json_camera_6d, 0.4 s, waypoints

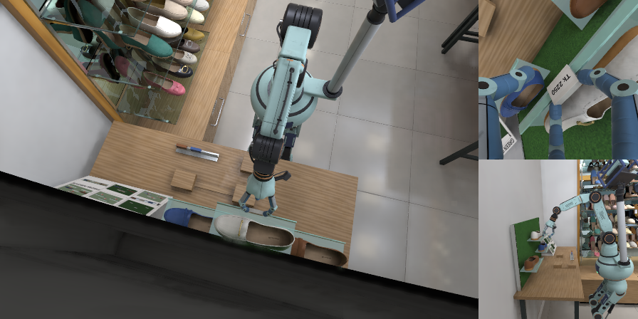R 58 155 940, -7 74 67, -11 66 -74, 57, tips 0 -41 147, 29 19 147, -31 13 147. Base. Camera 1291, -1 -34 -94
{"arm": {"position": [0.058, 0.155, 0.940], "rotation": [0.991, 0.131, -0.035, -0.114, 0.664, -0.739], "gripper": 0.057, "thumb": [0.000, -0.041, 0.147], "index": [0.029, 0.019, 0.147], "middle": [-0.031, 0.013, 0.147]}, "base": [0.000, 0.000, 0.000]}

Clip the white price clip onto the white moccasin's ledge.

{"arm": {"position": [0.058, 0.156, 0.941], "rotation": [0.991, 0.131, -0.035, -0.114, 0.665, -0.739], "gripper": 0.052, "thumb": [0.000, -0.041, 0.146], "index": [0.035, 0.022, 0.147], "middle": [-0.038, 0.017, 0.147]}, "base": [0.000, 0.000, 0.000]}
